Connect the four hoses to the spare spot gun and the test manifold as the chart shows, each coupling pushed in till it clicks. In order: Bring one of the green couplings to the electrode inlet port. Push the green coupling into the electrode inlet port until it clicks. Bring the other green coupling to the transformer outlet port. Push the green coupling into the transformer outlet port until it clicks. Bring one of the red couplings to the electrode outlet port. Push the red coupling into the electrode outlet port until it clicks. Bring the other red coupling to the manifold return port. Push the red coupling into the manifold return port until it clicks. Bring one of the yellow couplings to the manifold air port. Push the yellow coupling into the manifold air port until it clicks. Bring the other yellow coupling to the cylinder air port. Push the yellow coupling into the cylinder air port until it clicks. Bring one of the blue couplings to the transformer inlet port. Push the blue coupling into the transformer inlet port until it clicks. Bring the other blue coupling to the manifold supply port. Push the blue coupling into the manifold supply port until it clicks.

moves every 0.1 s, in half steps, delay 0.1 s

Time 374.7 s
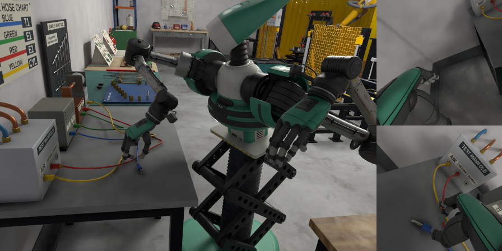C522 R460616461497600502409498458034t516531623i523595627m506563624r490540565l479539559e447540543 L560570393500600500585500552096t515512623i521394624m504394625r487393622l472396602e639578425

Ri500496498
Ri500493499
Ri500489500
Ri500488500
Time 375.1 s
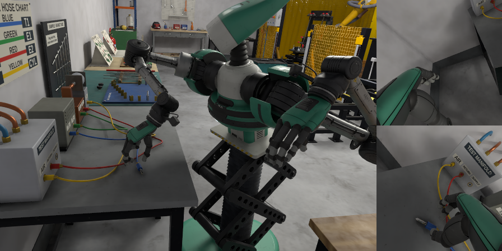C522 R461618461497600503410498456036t515527624i524590625m506567625r490540566l479539560e447540542 L560570393500600500585500552096t515512623i521394624m504394625r487393622l472396602e639578425

Ri500488500
Ri500488500
Ri500494500m500499500
R501502501t501511497i499497499m500494498r500500498l500500498
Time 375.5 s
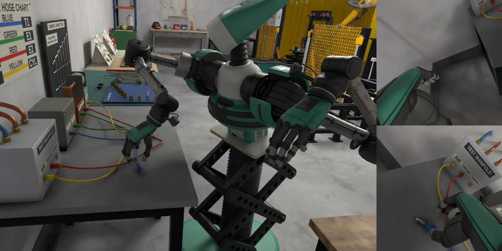C522 R461618461497600503410498456028t515527624i524574626m506567625r490540566l479539560e447540542 L560570393500600500585500552096t515512623i521394624m504394625r487393622l472396602e639578425

R503506500499500499500t500499500i500497500m500500501r499500500l501500500e501496499
R503508500t500502500i500497500m500499500
R500510500t500508498i500493499m500497499r500500498l500501498
R501514501t500498501i501500500m500501500r501500500l499500500
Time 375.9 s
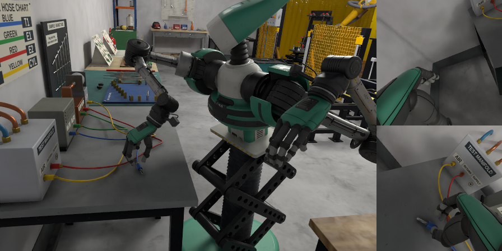C522 R461619461497600502410498456022t515530624i523569625m506565625r490540566l479539560e448540542 L559570393500600500585500552096t515512623i521394624m504394625r487393622l472396602e640577426

R500512500t500494501i500500501m500503501r500500501l500500501
R500510500i500501501
R500510500
R500508500
